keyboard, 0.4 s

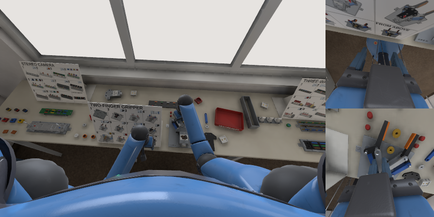R 116 805 391, 0 100 0, 91 0 42, 15. L -101 785 210, 0 100 0, 100 0 -7, 72. Base. Camera 886, 0 86 51, 100 0 0

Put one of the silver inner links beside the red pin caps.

R> d39 r15 w14 e6 x6
